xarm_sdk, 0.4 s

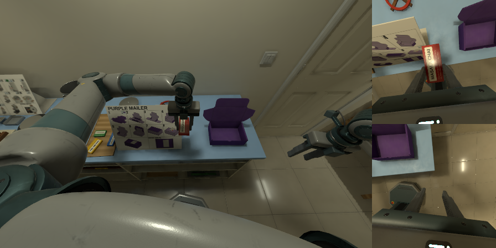R 435 -432 239, 7 0 -100, -1 -100 0, 56. L 474 98 243, 0 1 -100, 20 -98 -1, 53. Base. Head 12 54. Camera 127 14 766, 57 12 -81, 21 -98 0
right.set_servo_cartesian([435.4, -431.7, 238.8, -180.0, -3.9, -0.6])
right.set_gripper_position(373)
left.set_servo_cartesian([474.1, 97.9, 242.5, -179.5, -0.2, 11.4])
left.set_gripper_position(353)
base.move(0.0, 0.0, 0.0)
head.move(12.0, 53.9)

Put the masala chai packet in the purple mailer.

right.set_servo_cartesian([435.4, -431.7, 238.6, -180.0, -3.9, -0.6])
left.set_servo_cartesian([518.8, -4.6, 199.6, -180.1, -5.4, 11.5])
left.set_gripper_position(273)
base.move(0.0, 0.1, 0.0)
head.move(11.8, 53.9)
